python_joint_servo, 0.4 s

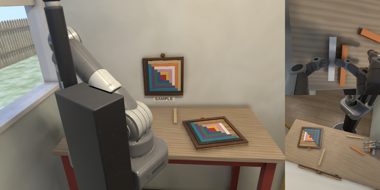R joints -100 43 -19 105 -3 38 125, 155 538 882, 16 1 -99, 56 -82 8, 12, tips 0 -20 158, 30 110 168, 0 15 160, -30 113 167. Torso joints 805. Base. Camera -383 -481 1573, 66 63 -40, 67 -74 -6
arm.servo_j([-1.744, 0.742, -0.338, 1.830, -0.044, 0.669, 2.179])
arm.gripper.move(0.012)
arm.move_thumb(0.000, -0.020, 0.158)
arm.move_index(0.030, 0.110, 0.168)
arm.move_middle(0.000, 0.015, 0.160)
arm.move_ring(-0.030, 0.113, 0.167)
torso.move(0.805)
base.move(0.000, 0.000, 0.000)

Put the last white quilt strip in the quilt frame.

arm.servo_j([-1.698, 0.646, -0.331, 1.915, -0.081, 0.649, 2.069])
arm.gripper.move(0.000)
arm.move_thumb(0.000, -0.017, 0.157)
arm.move_index(0.030, 0.105, 0.171)
arm.move_middle(0.000, 0.013, 0.158)
arm.move_ring(-0.030, 0.107, 0.170)
